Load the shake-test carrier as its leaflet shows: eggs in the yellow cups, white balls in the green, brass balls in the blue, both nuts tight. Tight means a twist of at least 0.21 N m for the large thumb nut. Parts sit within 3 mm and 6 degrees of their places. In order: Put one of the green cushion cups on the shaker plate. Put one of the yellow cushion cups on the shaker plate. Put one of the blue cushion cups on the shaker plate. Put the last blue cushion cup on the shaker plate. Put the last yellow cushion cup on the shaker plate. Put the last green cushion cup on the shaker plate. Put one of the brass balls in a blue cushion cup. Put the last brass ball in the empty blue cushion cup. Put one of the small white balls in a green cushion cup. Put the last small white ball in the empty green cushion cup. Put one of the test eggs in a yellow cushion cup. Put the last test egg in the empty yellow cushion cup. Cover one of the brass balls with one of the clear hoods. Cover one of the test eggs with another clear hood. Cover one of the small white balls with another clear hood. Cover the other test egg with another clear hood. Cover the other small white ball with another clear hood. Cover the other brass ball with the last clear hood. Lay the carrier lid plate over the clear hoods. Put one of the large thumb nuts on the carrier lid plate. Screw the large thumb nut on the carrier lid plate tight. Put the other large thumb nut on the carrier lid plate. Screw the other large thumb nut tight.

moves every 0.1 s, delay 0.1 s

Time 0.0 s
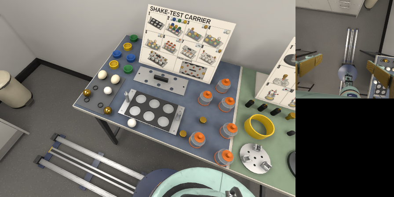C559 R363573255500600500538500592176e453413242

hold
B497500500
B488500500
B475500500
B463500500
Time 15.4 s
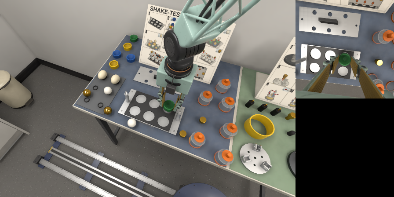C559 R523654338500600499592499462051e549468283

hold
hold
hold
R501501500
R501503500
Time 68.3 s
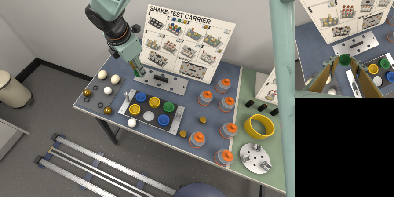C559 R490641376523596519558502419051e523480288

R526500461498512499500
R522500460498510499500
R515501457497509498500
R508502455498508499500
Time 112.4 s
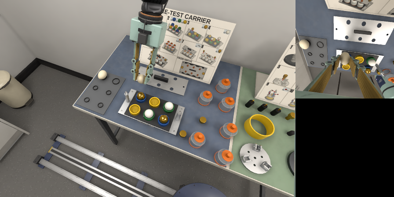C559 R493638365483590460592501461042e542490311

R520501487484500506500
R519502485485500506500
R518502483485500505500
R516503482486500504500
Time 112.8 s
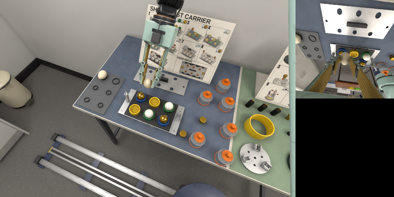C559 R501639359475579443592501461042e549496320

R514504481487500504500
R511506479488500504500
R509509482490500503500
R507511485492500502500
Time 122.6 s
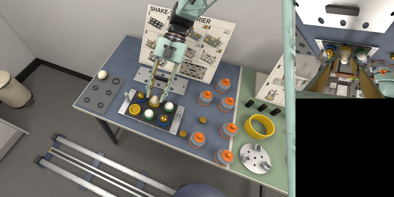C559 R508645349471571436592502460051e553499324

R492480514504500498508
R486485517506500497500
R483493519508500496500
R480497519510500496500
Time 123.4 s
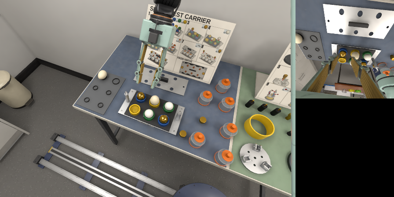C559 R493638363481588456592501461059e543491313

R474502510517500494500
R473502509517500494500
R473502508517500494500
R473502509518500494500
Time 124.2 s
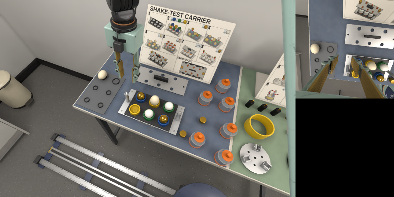C559 R471640371500600499592500462059e524484294

R472502504518500494500
R472502502518500493500
R471502501517500493500
R471503500516499494500
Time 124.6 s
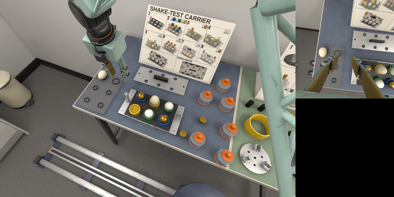C559 R461641372508598519592500461059e512484286

R472503500516499494500
R472502499515499495500
R471502499514500495500
R471503500513500495500
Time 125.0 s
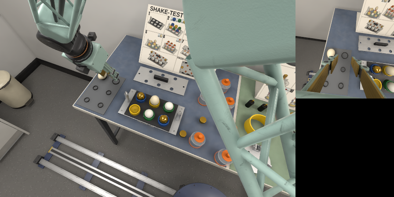C559 R449642372516591538593500462059e500488280

R470503500513500495500
R472505501511499496500
R473507502510499497500
R480512506507500498500
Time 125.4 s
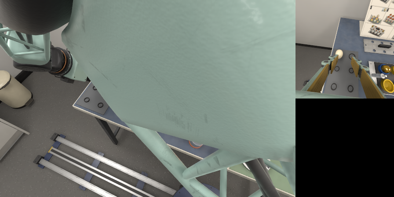C559 R435644373522582553592500462059e488496277

R487517509
R496518512
R501516511
R503513509
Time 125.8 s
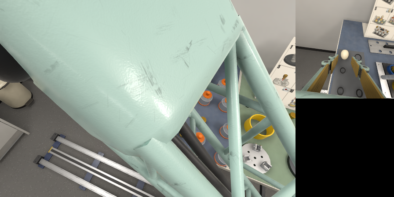C559 R432651377524580555592499461059e483503280

R503510507
R503508505
R503505504500499500500
R502503502
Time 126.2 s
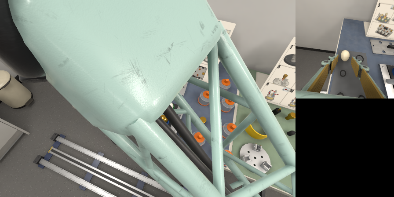C559 R433654380523580555592500462059e482505283

hold
R500500500
hold
hold
hold
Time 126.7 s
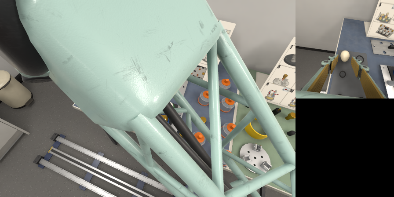C559 R433654380523580555593500462059e482504283

R500501501
R501503502
R501504504
R501504504
R501504504
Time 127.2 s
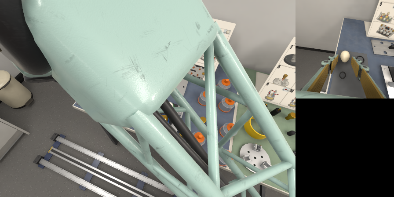C559 R434656381523580555593500462059e482506284

R501505503
R501505503
R501504503
R501504503
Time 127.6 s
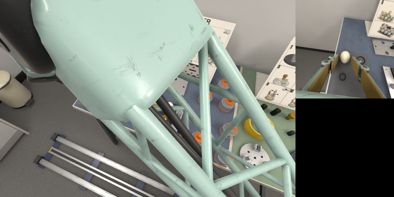C559 R434658383523580555593500462059e482507285

R501505503
R501504503
R501502502
hold
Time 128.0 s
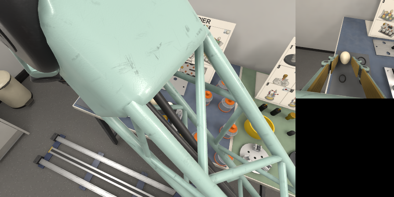C559 R435659384523580555593500462059e482508286

hold
R500500500500500500481
hold
hold
hold
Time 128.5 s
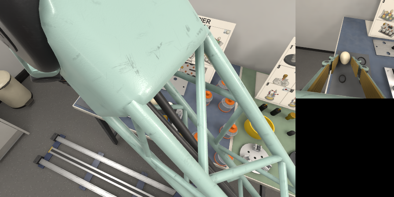C559 R435659384523580555593500462043e482508286

hold
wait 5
R500498500
R500495500
R500491500
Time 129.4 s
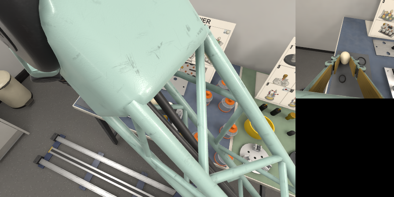C559 R435659384523580555593500462042e482507286

R500488500
R500484500
R500481500
R500479499497501502500
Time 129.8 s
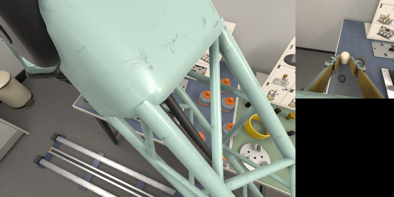C559 R435652384523580555593500462042e484504284

R501478498494501503500
R504477496491501504500
R507479491490501505500
R509483487489502506500
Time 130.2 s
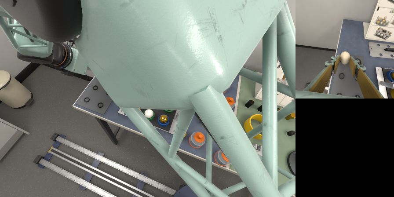C559 R436643382518587546592501461042e492496283

R511488482488502506500
R513493481487502507500
R513496479486502507500
R513496479485502507500
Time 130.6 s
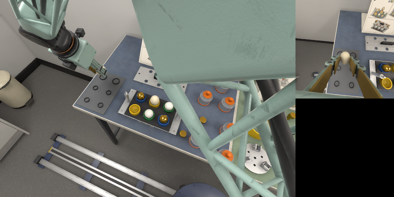C559 R441639374511594531591504458042e502489283

R513498479484502508500
R514498479483502508500
R513497479483502508500
R512497479482502509500
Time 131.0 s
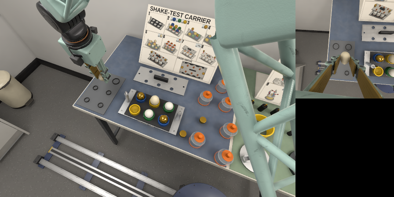C559 R446638365500599511589505455042e511485285

R513496479482502509500
R514496479482502509500
R514497479482503509500
R516498481482503509500
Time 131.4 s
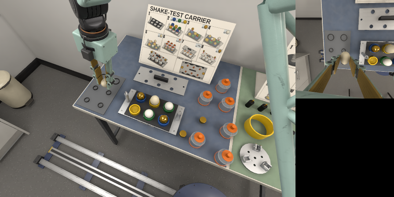C559 R452636356487599488587505451042e520483290

R516498482482502509500
R518499483482502509500
R520500484483502509500
R521500486483501508500
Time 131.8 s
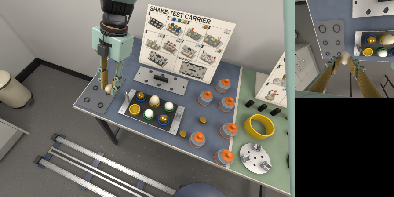C559 R460635347473590465584505447042e529484297

R521500488483501508500
R522501489484502508500
R523500489485502507500
R523500489486501507500
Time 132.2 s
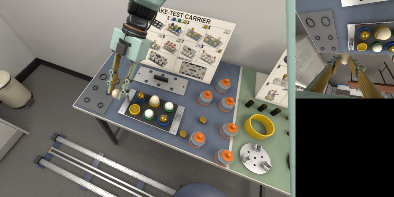C559 R469635343462577449582503444042e536488306

R523501490486501506500
R523501490487501506500
R523503491488501505500
R522506493490500505500
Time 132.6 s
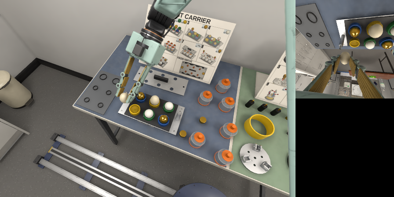C559 R479636339455565439581501441042e543493315

R521510495492500504500
R516515496494500502500
R510518498
R505520500
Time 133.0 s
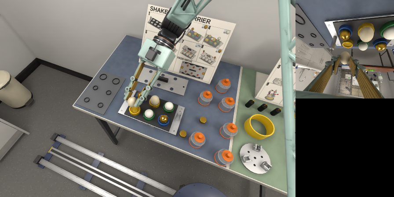C559 R485643337452559435581500441042e547499322

R503517500
R501514499
R500511500
R500508500
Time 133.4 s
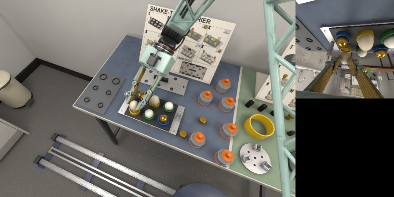C559 R485648337453559434581500441042e546503326

R500506500
hold
hold
hold
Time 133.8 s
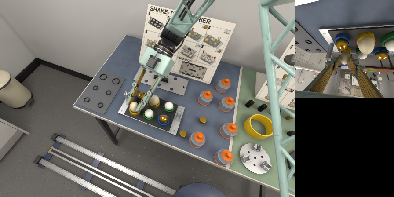C559 R485649337453559435581500441042e546504327

R500500500501500500500
hold
hold
R500501500
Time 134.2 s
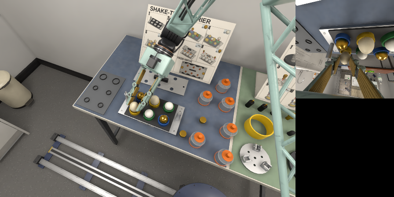C559 R485649337453560435581500441042e546503326

R500502500499500500500
R500504501
R500505501
R500505500499500501500
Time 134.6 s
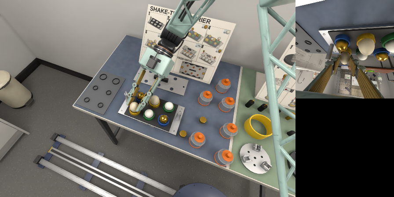C559 R485651337453559434581500442042e545505327

R500504501
R501504501
R500502500
R500502500
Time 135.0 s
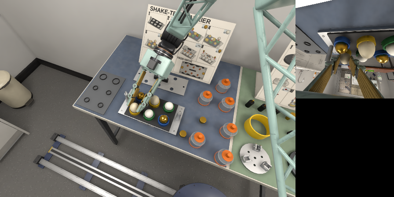C559 R485653338452558434581500441042e545506329

hold
R500501501
hold
hold
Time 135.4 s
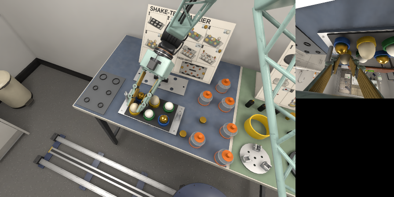C559 R485653338452558434581500442042e545507329

R500500500
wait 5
R500500500500500500508
hold
hold
hold
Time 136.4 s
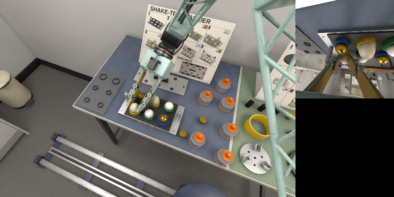C559 R485653338452558434581500441050e545507329

hold
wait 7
R500497500
R501493501
R501488502
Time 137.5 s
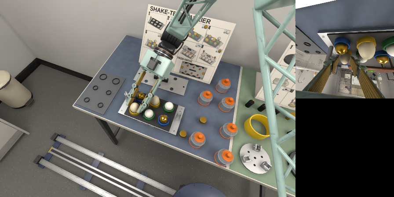C559 R485652338452558434581500441050e546506329

R502484502
R502480502501500499500
R502478503502499499500
R503476506505498497500
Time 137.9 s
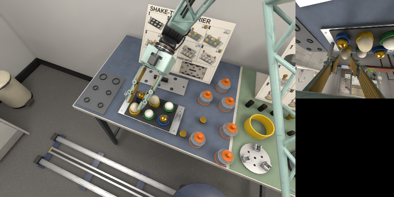C559 R486645339453559435581500441050e547500324

R504478510508498495500
R505480514510497494500
R505486518512496494500
R505491521513496493500
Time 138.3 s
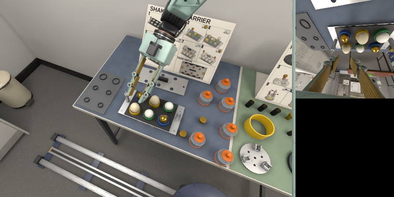C559 R488635345461572443584502445050e548490314

R506494522514496492484
R506498524515496491500
R506499525516496491500
R506499525517496491500
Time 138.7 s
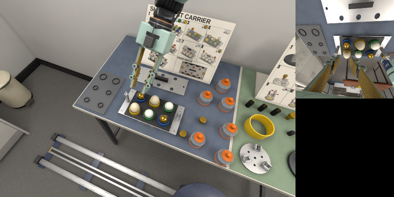C559 R491633355473586457587503450034e546485307

R506499525517496491500
R506499525517496491500
R506499525516496491500
R505499525516497491500
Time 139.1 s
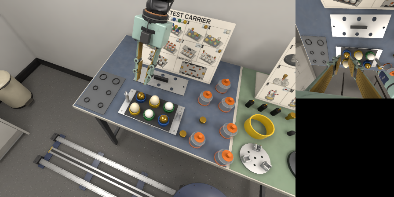C559 R494633365485596475590502456034e543480300

R506499525515497492500
R505499523514497493500
R505499521512497494500
R505499518509498495500
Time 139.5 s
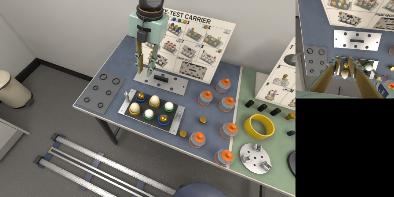C559 R496632375495600492592501460034e541478296

R505500516507499496500
R503500511505499497500
R502499507504499498500
R501500504
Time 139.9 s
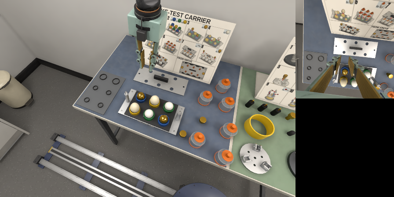C559 R498632380499600499592500462034e540478295

hold
hold
hold
B495500500
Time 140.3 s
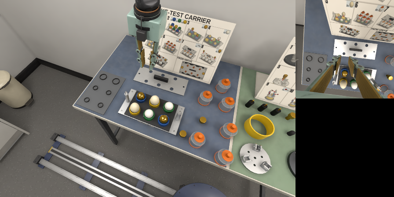C559 R498632381500600500592500462034e540478295

B485500500
B473499500
B463499500
B455500500
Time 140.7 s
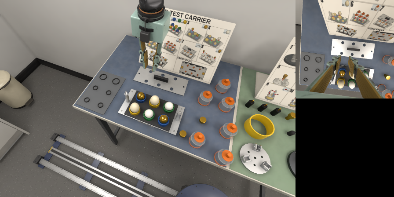C559 R505632378500600500592500462034e549478291

B448500500
B442500500
B438500499
B436499500
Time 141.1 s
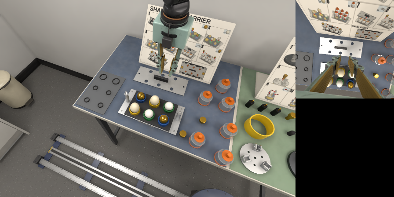C559 R529632368500600500592500462034e572478282

B436499500
R500500500 B439500500
B444500500
B449500500
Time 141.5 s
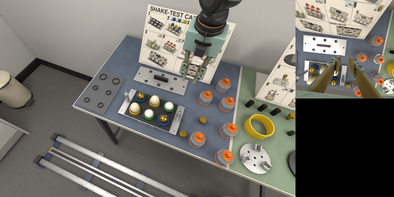C559 R551632359500600500592500462034e596478272

B456500499
B465499499
B475499500
B485500500
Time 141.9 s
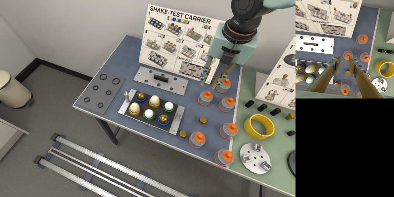C559 R569632352499600500592501462034e611478266

hold
hold
hold
hold
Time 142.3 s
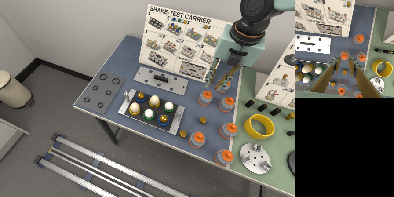C559 R570632352500600500592500462034e612478266

hold
R500503500
R500507500
R499513499
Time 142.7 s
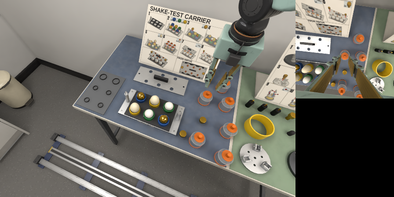C559 R570633352500600500592500462034e612478267

R499517499
R499520499
R500521499
R500518500
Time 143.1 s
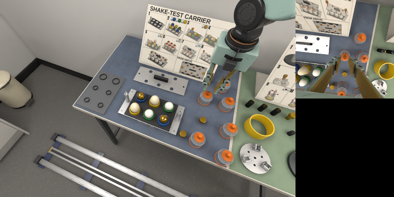C559 R570642351500600500592500462034e610482270

R500515500
R500511500
R500509500
hold
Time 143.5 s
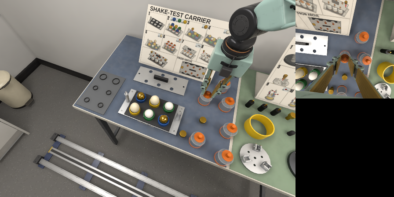C559 R570647351500600500592500462034e609484272

hold
R500500500500500500490
R500500500500500500475
hold
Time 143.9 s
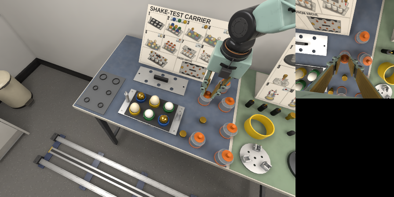C559 R570647351500600500592500462025e608484272

hold
hold
hold
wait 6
R500495500
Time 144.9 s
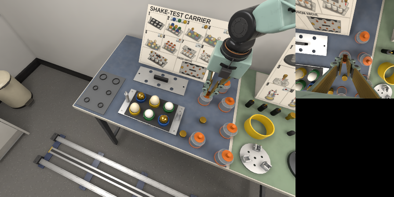C559 R570647351500600500592500462015e609484272

R500488500
R500480500
R500476500
R500469500
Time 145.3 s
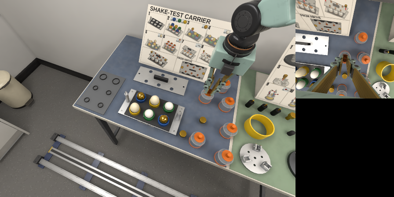C559 R570640351500600500592500462015e610481269

R497464500
R485466503
R472474506
R462488508
